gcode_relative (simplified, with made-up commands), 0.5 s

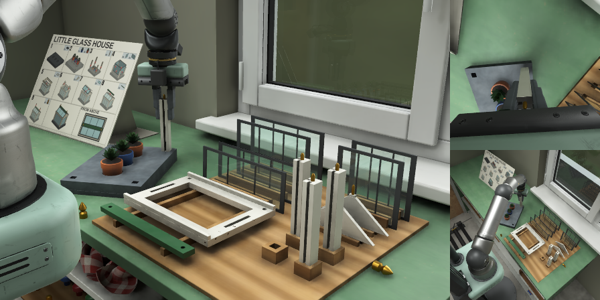R 597 368 903, 0 0 -100, 56 -83 0, 19. Camera -117 -582 1209, 66 68 -32, 72 -69 0

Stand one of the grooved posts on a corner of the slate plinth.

G91 G1 X0.1 Y0.1 Z0.4 A0.0 B0.0 C0.0 S36.4
